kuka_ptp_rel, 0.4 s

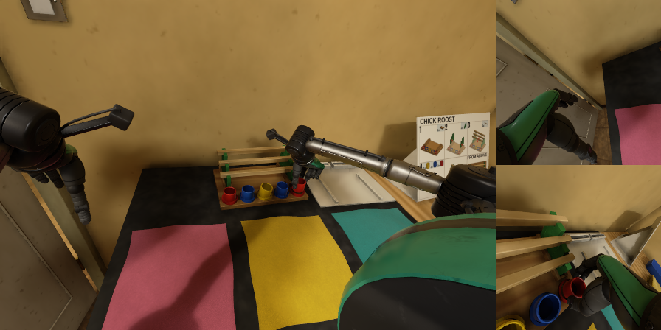R joints 30 80 -30 96 43 -86 95, 456 -573 860, 0 0 -100, 16 -99 0, 33, tips 15 21 125, 24 69 125, 6 69 126, -10 43 56, -22 42 51. L joints 61 2 -40 100 13 -110 43, 538 -14 1006, 0 0 -100, -100 0 0, 96, tips 15 12 123, 21 -106 124, 4 -106 125, -13 -107 122, -28 -104 102. Torso joints 232. Base. Head -38 28. Camera 134 -56 1302, 62 -54 -56, -61 -79 8

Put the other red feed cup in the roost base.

R: PTP_REL {A1 -0.20, A2 -0.37, A3 -0.19, A4 -0.23, A5 -0.39, A6 0.29, A7 0.21}
R: GRIP(18.6)
